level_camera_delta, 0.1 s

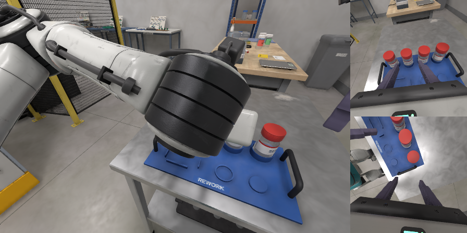R 334 168 229, 1 100 -1, 80 0 60, 74. L 89 226 274, 28 65 71, 92 1 -38, 68. Base. Camera 390, 0 60 80, 100 0 0

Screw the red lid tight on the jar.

done
